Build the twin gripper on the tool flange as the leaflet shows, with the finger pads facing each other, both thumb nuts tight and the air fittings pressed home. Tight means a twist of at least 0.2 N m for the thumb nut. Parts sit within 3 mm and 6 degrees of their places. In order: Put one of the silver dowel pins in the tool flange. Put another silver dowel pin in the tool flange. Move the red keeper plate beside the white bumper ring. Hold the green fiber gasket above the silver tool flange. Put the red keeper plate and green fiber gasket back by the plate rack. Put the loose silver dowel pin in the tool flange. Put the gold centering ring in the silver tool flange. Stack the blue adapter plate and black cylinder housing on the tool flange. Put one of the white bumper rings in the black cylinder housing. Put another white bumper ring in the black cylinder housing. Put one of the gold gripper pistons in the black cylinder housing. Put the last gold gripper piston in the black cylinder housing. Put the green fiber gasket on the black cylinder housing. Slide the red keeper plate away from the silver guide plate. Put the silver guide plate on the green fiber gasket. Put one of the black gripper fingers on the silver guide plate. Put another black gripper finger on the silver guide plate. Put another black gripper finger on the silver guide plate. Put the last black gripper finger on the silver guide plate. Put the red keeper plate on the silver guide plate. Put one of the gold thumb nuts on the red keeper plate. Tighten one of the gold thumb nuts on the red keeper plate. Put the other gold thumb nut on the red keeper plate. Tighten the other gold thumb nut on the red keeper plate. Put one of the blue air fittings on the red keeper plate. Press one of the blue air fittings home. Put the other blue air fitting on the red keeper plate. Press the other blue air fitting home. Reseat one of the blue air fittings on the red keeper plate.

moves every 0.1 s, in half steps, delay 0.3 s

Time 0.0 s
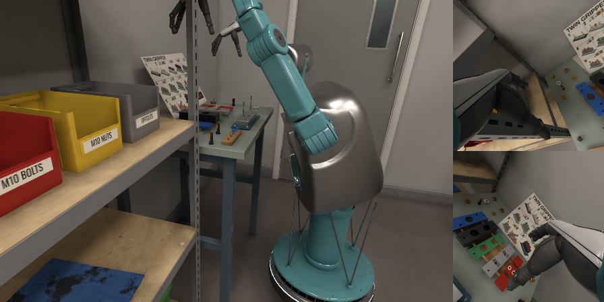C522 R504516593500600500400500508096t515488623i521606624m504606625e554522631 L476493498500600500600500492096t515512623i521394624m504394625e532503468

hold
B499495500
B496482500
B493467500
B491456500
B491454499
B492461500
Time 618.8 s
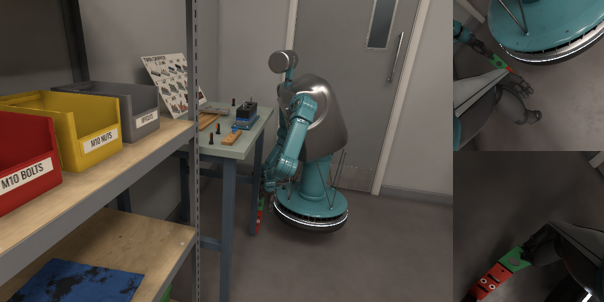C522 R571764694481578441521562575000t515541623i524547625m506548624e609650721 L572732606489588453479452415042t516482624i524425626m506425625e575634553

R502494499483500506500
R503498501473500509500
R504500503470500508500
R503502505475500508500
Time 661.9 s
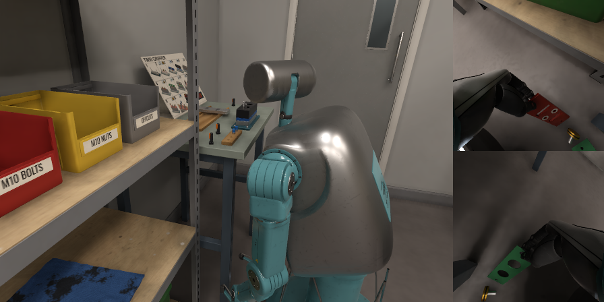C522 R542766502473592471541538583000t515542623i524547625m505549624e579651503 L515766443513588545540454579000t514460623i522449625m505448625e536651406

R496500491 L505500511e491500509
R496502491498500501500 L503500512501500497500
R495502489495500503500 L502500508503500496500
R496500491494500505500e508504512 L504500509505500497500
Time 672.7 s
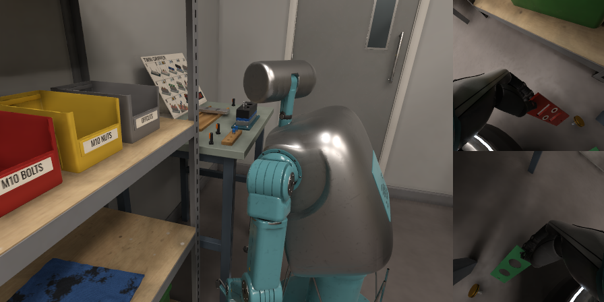C522 R545757501470591470542540582000t515542623i523548625m507548624e596650509 L513756439521589541541454579000t516460623i522448625m506448625e530651392

Lt506469483 B512537439
B512536441
B510531450
B507522464
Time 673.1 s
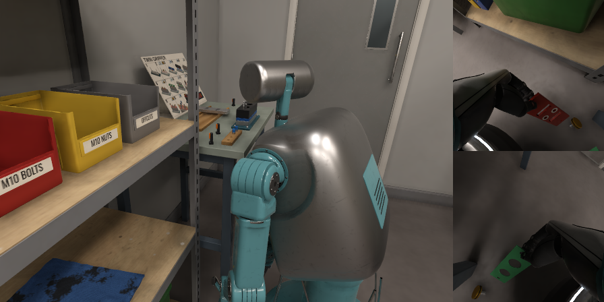C522 R546756500467591474551540576000t515542623i523548625m507548624e597650501 L507756442526589538550454573000t516460623i522448625m506448625e518651393

B503511481
hold
hold
hold
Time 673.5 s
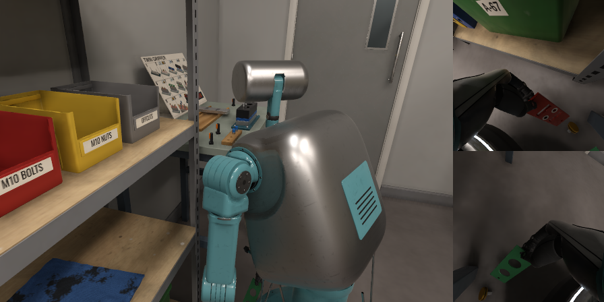C522 R546756497463591480562540567000t515542623i523548625m507548624e597650491 L499756446531589534561454565000t516460623i522448625m507448625e502651396

hold
hold
R494510496500498500500 L499508498502500499500
R488518494500496500500 L498516496504502500500
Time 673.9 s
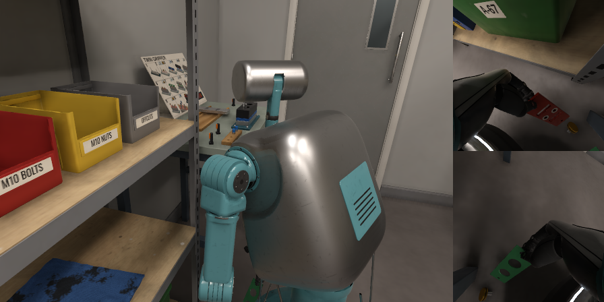C522 R546757497463591480563540566000t515542623i523548625m507548624e597650490 L499756447532589533561454564000t516460623i522448625m507448625e501651396

R488522493 L502522499
R492524493 L504524505
R495526494 L506524508
R495524494 L506522508
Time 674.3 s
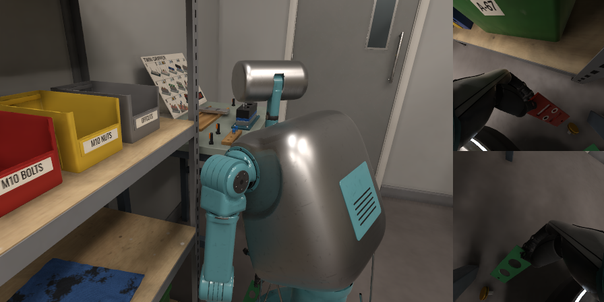C522 R545759496464591479562540568000t515542623i523548625m507548624e594651490 L498759446532588535562453563000t516460623i522448625m507448625e501651397

R496518495 L505518506
R496514495 L503514505
R495510494 L504510505t505469484i496518491
R495506494 L505506506
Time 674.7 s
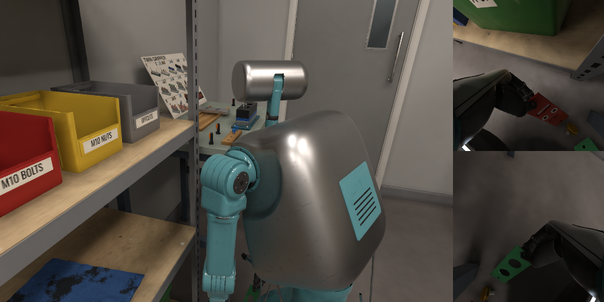C522 R543764495464591479562540568000t515542623i523548625m507548624e586651489 L500764448532588535562453562000t516460623i522448625m507448625e503651404

R492502493e485500505 L508502507
R493502495 L505502506
R496502495 L505500506i494518490
R494500492 L506500508
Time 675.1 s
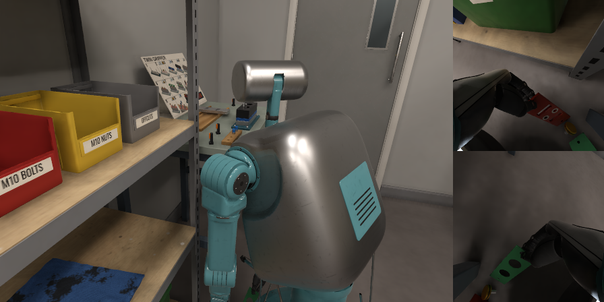C522 R542766493463591479562540567000t515542623i523548625m507548624e580651488 L501766449532588535562453563000t516460623i525449625m507448625e503651409

R495500494498500501500i495484492m498486491e496500506 L508500507502500499500
R495500494496500502500 L505500506503500496500
R496500495495498504500i495485493 L504500505505500496500
R493500495495498507500i495487494m499487493 L504500505506500495500
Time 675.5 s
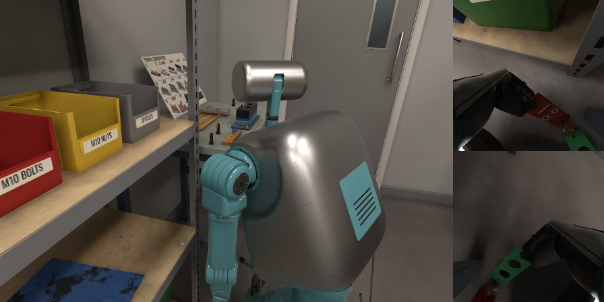C522 R541766492463591479562541567000t515542623i523548625m507548624e577651489 L502766451532588535562453562000t516460623i523448625m507448625e504651411

R495502494494500505500 L507502505506500495500
R494502492494500505500i495488494m499488493 L505502506506500495500
R495500494493498508500 L505500506507500492500
R496500495493498508500i495485493m499487492 L504500505507500492500
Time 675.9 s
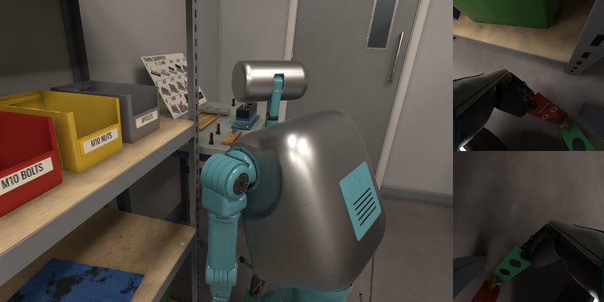C522 R540767491460588475560546566000t515542623i524547625m506548624e579651490 L503766452535585538560448561000t516460623i523448625m507448625e504651411

R496502497491498509500i497480490m498487492 L504502505509500491500
R496502497489498510500 L504502505511500490500
R499502498488498512500t504527486i496486493m499488493 L503502501510500489500
R499502498489498514500 L503502501512500488500
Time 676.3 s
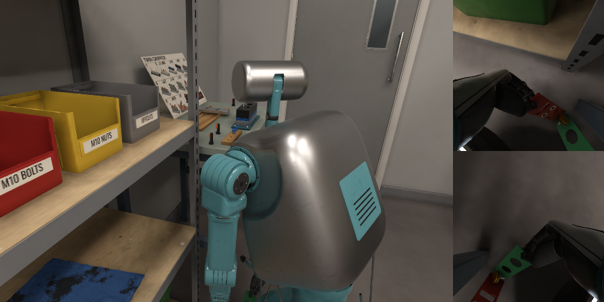C522 R539767490457585471557551564000t515542623i521547625m506548624e580651491 L504766453539582542558443558000t516460623i523448625m507449625e503651410

R500504500486498513500 L501502502512500488500
R501502502486498513500i495487493 L500502500512500488500i496517491
R501502502486498513500 L499502498511502490500
R500502500488498512500i495488494m499489493 L497502499511502490500
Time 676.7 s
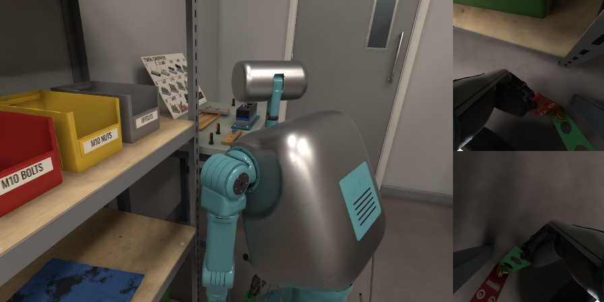C522 R538767489450578463551561561000t516541623i524547625m506548624e584651493 L505767454545575548553434553000t516461624i523449624m506449625e502651408

R499502503492498511500i495491496 L498502501509500491500
R500502500493500508500
R500500500 Lt504467482i497516492m498514492
R499500498499500503500t502529485i494489495m498487492
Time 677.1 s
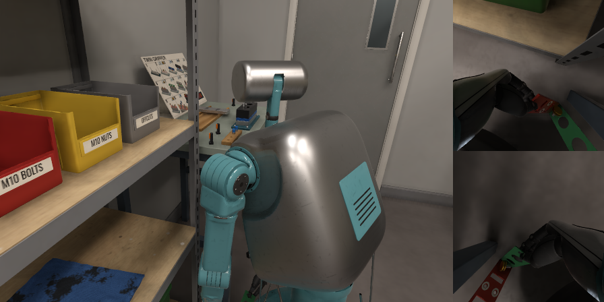C522 R538767489444569455544571555000t516540623i526547625m506548624e585651497 L505767453551567554548426548000t516462624i522449624m506449624e499651409

R499500498
Ri495486493
Ri496481490m498487493
R499498498 L501496502
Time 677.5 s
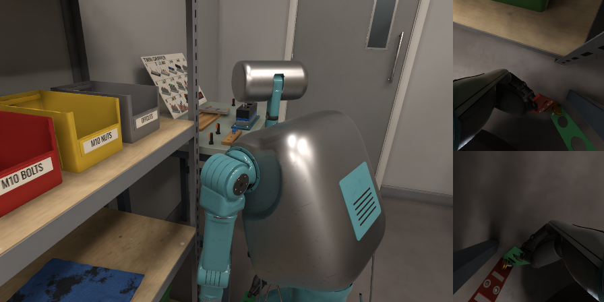C522 R538767489442568454543573554000t516541623i522548625m506548624e585651497 L505767453551567554547426547000t516462624i523449624m508449625e499651409

R499496498i496484492 L503494501504500498500
R501492497i496487494 L502492499
R501490497 L504490498
R502488499i496486493m498487492 L504486498
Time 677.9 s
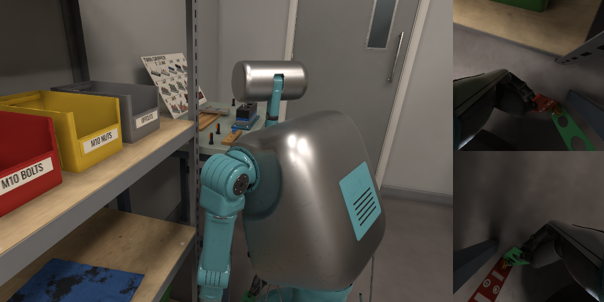C522 R538767489442568455543573554000t516540623i524547625m507548624e585651497 L505767454551567554548426547000t516462624i523449624m508449625e499651409

R501486497i497481490 L504484498
R503486496 L504484498
R503486496i496486493m499489493 L503486496
R502486499 L504486498e493496481
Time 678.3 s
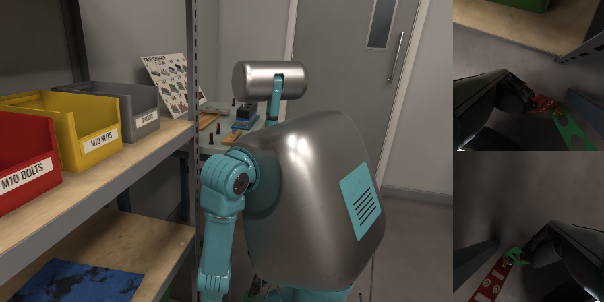C522 R539764489442568455543572554000t516540623i522547625m506548624e591651498 L505764453551566554547425547000t516462624i523449624m508449625e499651402

R502490499i496488494m499490494 L504488498
R501492497 L502492499
Rt502530485i496490495 L502494499
R500498500i496494497m498486491
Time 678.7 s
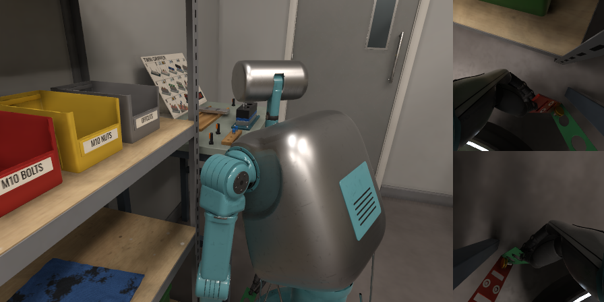C522 R539762488442568455543572554000t516540623i524547625m505548624e594651498 L506761453551566555547425547000t516462624i523449624m508449625e499651399

Rt503530485m497484491
Ri496492497m497485491 Lt504466482i496515493m497514492
Ri495489495m499488494
hold
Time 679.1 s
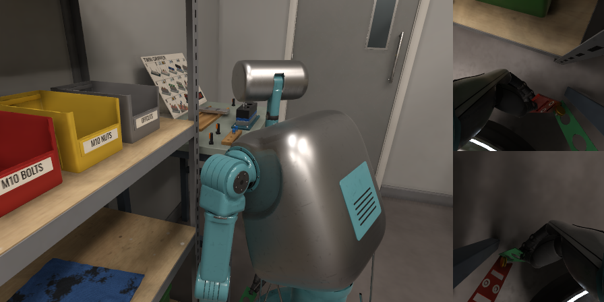C522 R539761488442568455543573554000t515540623i525548625m506548624e596650498 L506760453551566555547425547000t516462624i523449624m508449625e498650397

hold
Ri496484492m499488492
Ri496483491
Li492515492
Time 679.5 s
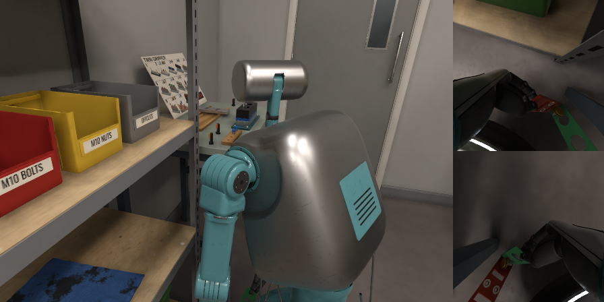C522 R539761488442568455543573554000t516541623i522549625m506548625e596650499 L506760453551566555547425547000t516462624i527450624m505448625e498650397

Ri496485493m500492496
R499498498t503530485i496487494
R499496498 L500498500
R500492500i496486493m501493497 L500492500499500498500
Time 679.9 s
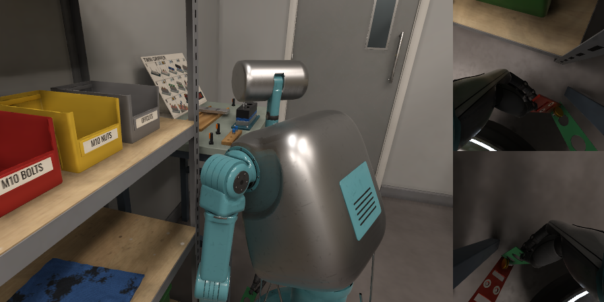C522 R539761488442568455543573554000t515540623i523547625m504548624e596650498 L506760453551566555547425547000t516462624i526450624m505449625e498650397

R500488500498500501500i496483492 L500488500
R499484498 L502484499500500500500
R499480498t502529485i496484492m501491495 L502480499500500500500
R500474500496498502500i496487494 L501476502
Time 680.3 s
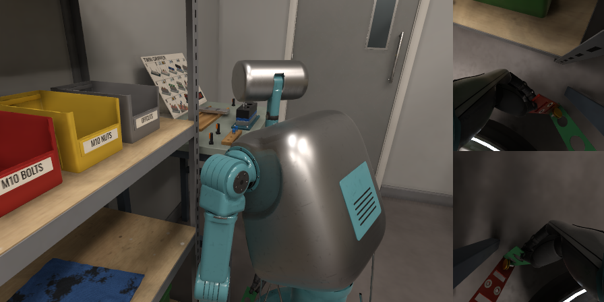C522 R539759488442568454543573554000t515541623i523549625m504549625e598650499 L506759453551567554547425547000t516461624i524449624m505449625e498650396

R499470498i496488494m500489494 L500474500499500498500
R501468497i496487494m498486492e527494516 L500468500
R500466500 L500464500499500498500
R500462500498500501500i496487494m500489494 L503462501
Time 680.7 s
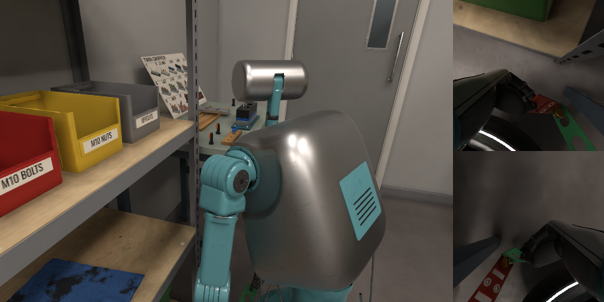C522 R539755488443567453543573553000t515540623i523548625m507549625e601649500 L506755453551567554547426548000t515461624i524449624m505449625e498650392

R497460499 L500460500499500498500e487492473
R497458499496500502500i496486493m500490494 L502456499
R499456498496500500500i497478488m501492496 L501454502
R501452497m502494497 L500454500500500496500
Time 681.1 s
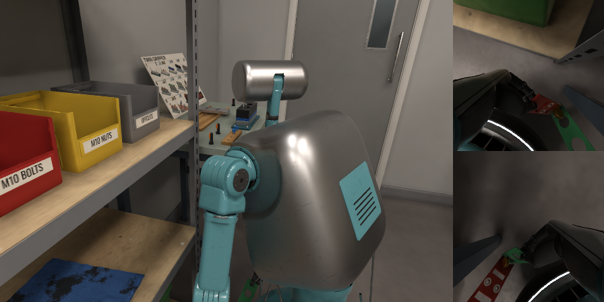C522 R539746488443567453543573553000t514541623i519549625m504548624e609647503 L506746452551568553547427549000t515461624i524449624m505449624e497648384

R499452498i496485492 L500454500
R499454498498500501500i496489495m499488493e520490515 L500454500499502498500
R499454498497500499500i497491496m498484491 L501454502499502498500
R499456498t504530485i496492496m497483490 L500456500
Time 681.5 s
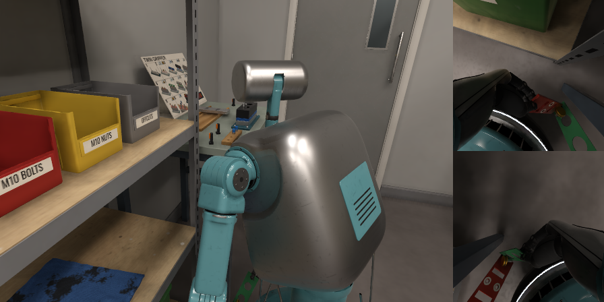C522 R539737488443567452543574552000t514540623i523546624m506550625e614645505 L506737452552568552546426550000t515461624i524449624m505449625e496646380

R499458498i496494497 L501458502500500496500
R499460498i496493496m498486491 L500460500e486492489
R499460498496500500500i496487494 L500462500
R499464498 L501464502499500498500
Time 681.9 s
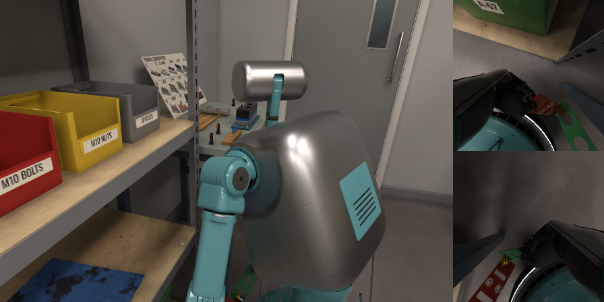C522 R539726487444567452544574551000t514540623i523548625m506549625e619643507 L506726452553568551545427551000t515461624i524449624m505449624e494644375

R499468498t504529485i496488495m497484491e506494513 L501466502
R499470498 L498470501501500497500
R500474500i496492496 L500474500
R500480500t504530484i496494497 L500478500501500497500
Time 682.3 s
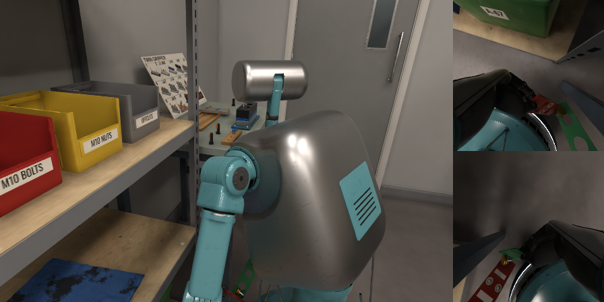C522 R539719487444567451545574550000t514540623i524547625m507550625e621641508 L506719452553568550545427551000t515461624i524449624m505449624e493643373

R499482498 L501482502t504466481i495517491m500513493
R499486498t505530484i495491496m498485491 L501486502
L500492500
R500496500i495489495 L500496500i497516492m499512494
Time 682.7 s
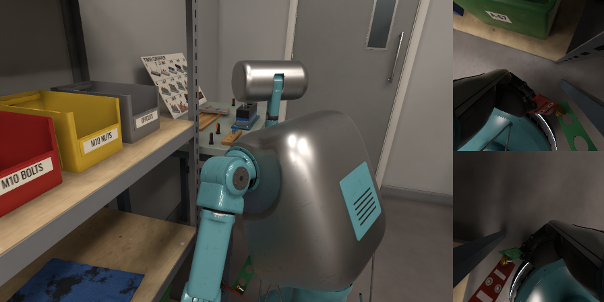C522 R539714487444567451545574550000t514540623i525548625m507549625e622640510 L506714452554568550544427551000t515461624i524449624m505449624e492642371

R500498500t504529485i495485493m499487493
hold
Ri495487494 Li494518491m497511494
Ri495490495m499486491
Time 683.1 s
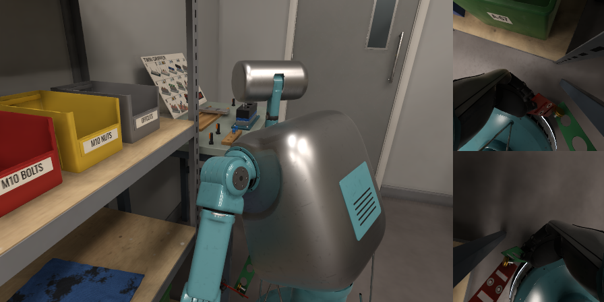C522 R539712487444567451544574550000t515541623i524549625m505549625e623640510 L506712452554568550544427551000t516461623i524449625m507449625e492642371

Rt505530484i495492496
Li495517491m499514492
Ri495487494m500489493
hold
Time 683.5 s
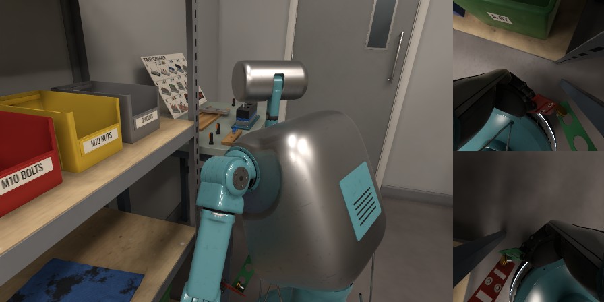C522 R539712487444567451545574550000t515540623i525547625m506549625e623640510 L506712452554568550544426551000t515461623i523449625m505448625e492642371

Rt505529485i495485493m500490495 Lt504466481m497511495
R499500498497500499500m501492496
Rm503494498
hold
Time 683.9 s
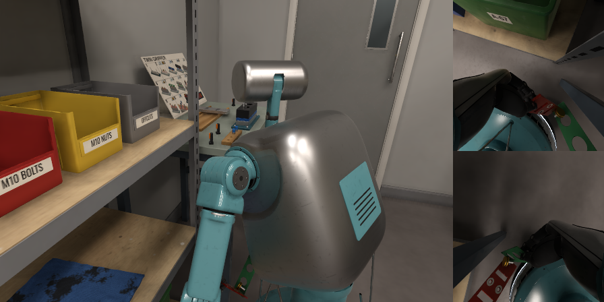C522 R539712487444567451544574550000t515541623i524549625m503549624e623640510 L506712452554568550544427551000t516461623i524449624m509448625e492642371

Rt504529485m502490495
Rm499485491 Lt505466481m496513493
Rm498484490
Rm497483489
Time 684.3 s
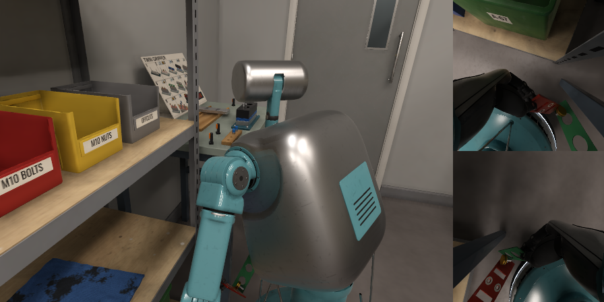C522 R539712487444567451545574550000t515541623i524549625m507550626e622640510 L506712452554568550544426551000t515461623i524449624m509448625e492642371

Rm499486492 Lm501515491
Rm499488493
hold
Lm500514492
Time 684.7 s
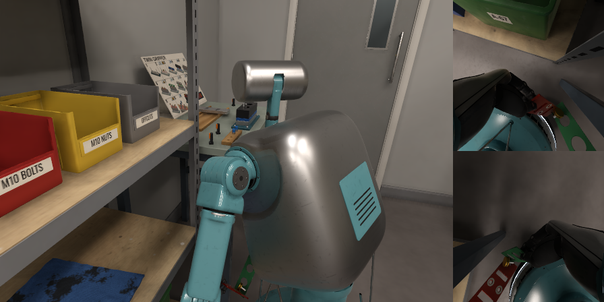C522 R539712487444567451545574550000t515541623i523548625m506549625e622640510 L506712452554568550544426551000t515461623i524449625m502448625e492642371

Rm497484491
Rm497483490
hold
Rm498485491
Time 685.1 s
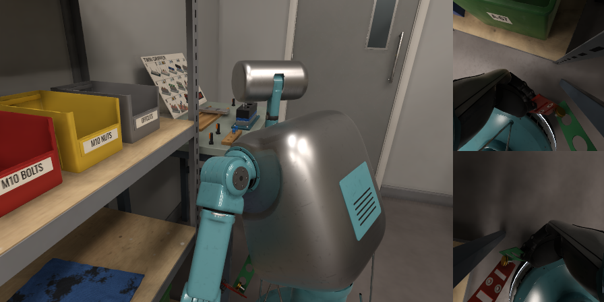C522 R539712487444567451545574550000t515541623i523548625m508550625e622640510 L506712452554568550544426551000t515461623i524449624m506448625e492642371

Rm499487492
hold
hold
hold
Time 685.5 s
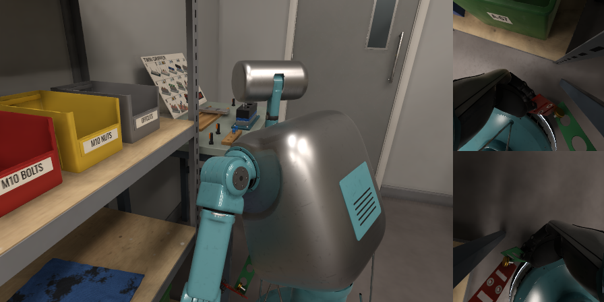C522 R539712487444567451545574550000t515540623i523548625m506549625e622640510 L506712452554568550544426551000t515461623i524449624m506448625e492642371

L499500503
L499500503503500501500
L498500501504500503500
L502498499504500505500
L502498499506500504500
L502500499506500504500
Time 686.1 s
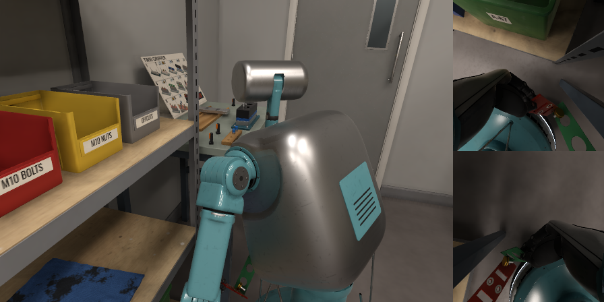C522 R539712487444567451545574550000t515540623i523548625m506549625e622640510 L506712453554568550545426551000t515461623i524449624m506448625e492642371

hold
L502500499504500503500i495518491m499513493
L500500500505500502500
hold
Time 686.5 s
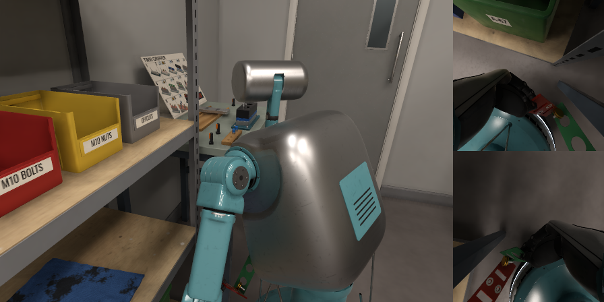C522 R539712487444567451545574550000t515540623i523548625m506549625e622640510 L506712452551568552547427549000t516461623i524449624m506448625e493641370

L499500503503500501500i497517492m497511495
hold
hold
Li498517492m497513494
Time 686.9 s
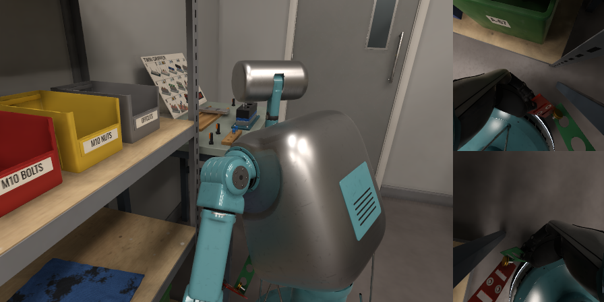C522 R539712487444567451545574550000t515540623i523548625m506549625e622640510 L506712452550568554549426547000t515461623i522448625m509448625e493641369

hold
Lm499514492
L501498502i495518491m503517490
L499496503i494519490
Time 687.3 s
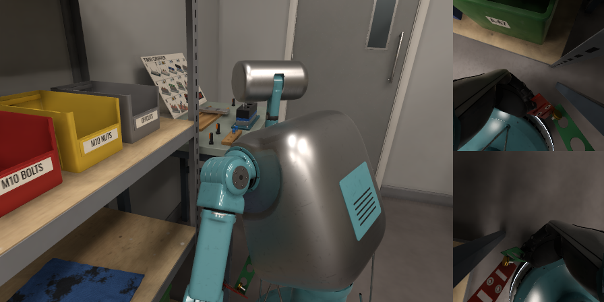C522 R539712487444567451545574550000t515540623i523548625m506549625e622640510 L506712453550568554549427547000t515460623i522447625m506447625e493641369

Lm500515492
L499498503
L502498504
hold
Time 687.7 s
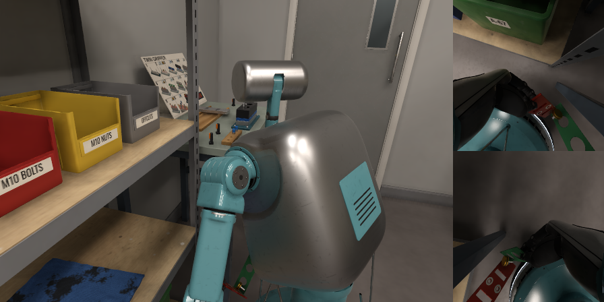C522 R539712487444567451545574550000t515541623i523548625m506549625e622640510 L505712453550568554549427547000t517460623i525448625m506448625e493641369

L501498502m501516490
hold
hold
Lt503467481m499514492
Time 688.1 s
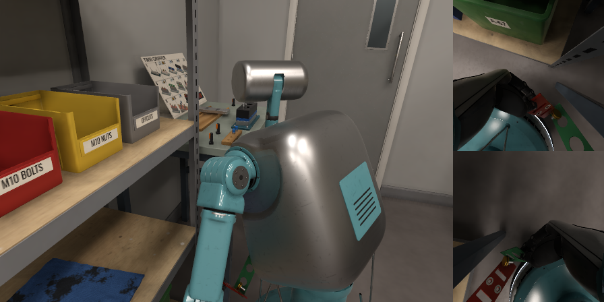C522 R539712487444567451545574550000t515540623i523548625m506549625e622640510 L506712453550568554549427547000t516460623i524448625m504448625e493641369

B498495501
Lm498512493 B494484502
Lm497511494 B489470503
Lt504467482m497513494 B485458504
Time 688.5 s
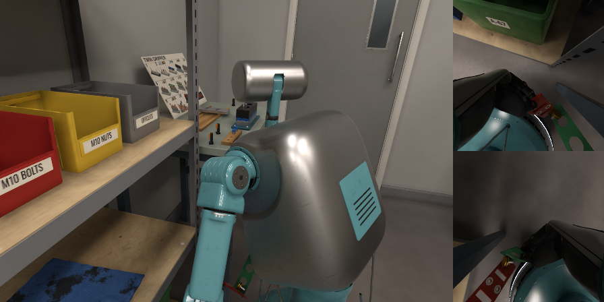C522 R539712487444567451545574550000t515541623i523548625m506549625e622640510 L505712453550568554549427547000t517460623i524448625m507448625e493641369

Lm500516491 B482450506
Lm498515492 B481447506
Lm500517491 B481448506
Lm498514493 B483453505
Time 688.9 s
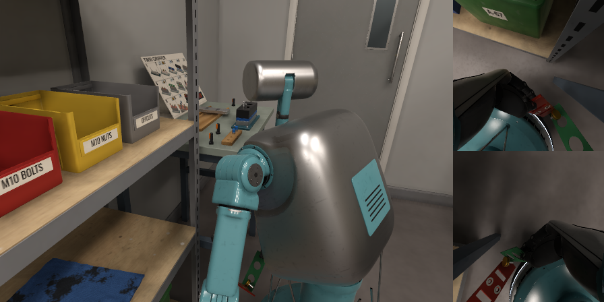C522 R550712493445567450545574550000t515541623i523548625m506549625e633640516 L516712459549568554549427547000t515460623i524449625m506447625e505641374

Lm496512494 B486461505
B490473503
Lm497514493 B495487501
Lm498515492 B499496501
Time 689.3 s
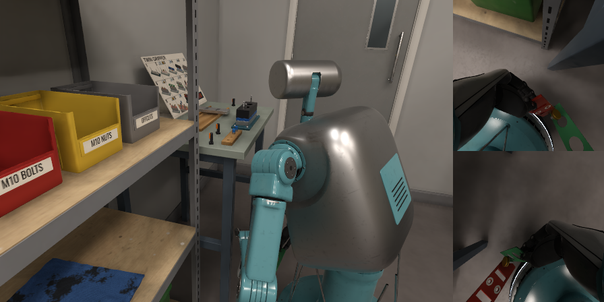C522 R570712503446567449544574551000t515541623i523548625m506549625e653640529 L538712469548568555548427548000t515460623i524449625m509447625e528641384

B502494503
B504487506
B505478509
B506471512
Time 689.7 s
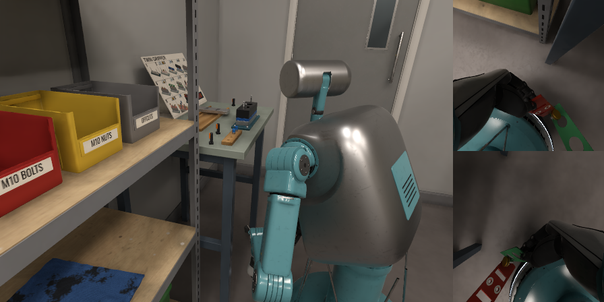C522 R577712507446567449543574551000t515540623i523548625m506549625e660640533 L545712472548568556548427549000t515460623i524449625m507447626e536641388

B508464514
B510459517
B511454519
B512449521
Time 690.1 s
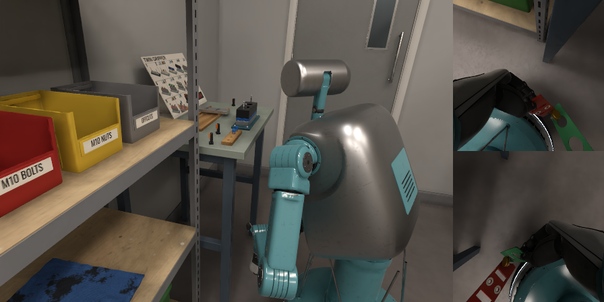C522 R579712514448567447542574552000t515541623i523548625m506549625e661640542 L548712478546568557546427550000t515460623i524449625m507447626e541641394

Rt504530484m499488493 B513444523
B514441525
B515438526
Rm498485491 Lt506467482m498516491 B516436527
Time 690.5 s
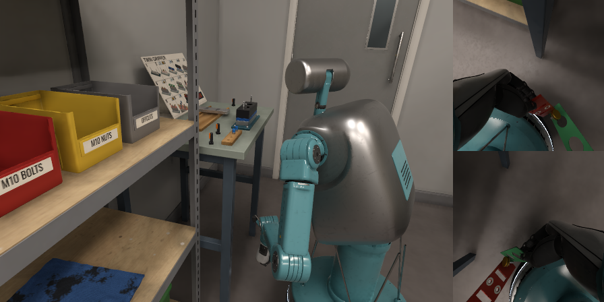C522 R585712533451567444538574555000t515541623i523548625m506549625e665640570 L556712495542568560543427553000t515460623i524449625m507447626e557641413

B516434527
B516433528
Rm499487492 B517432528
B517433528
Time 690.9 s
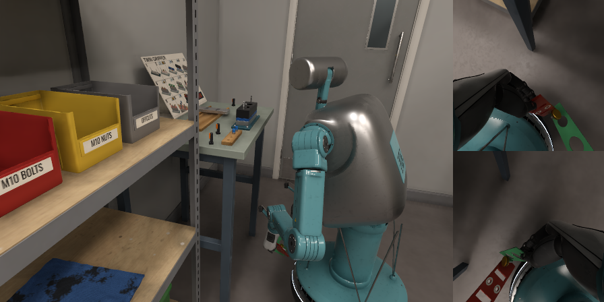C522 R591712556456567440534574558000t515541623i523548625m506549625e667640600 L565712516537568563538427556000t515460623i524449625m507447626e573641434

B516435527
Rm499488493 B515437526
B515439525
B514443524
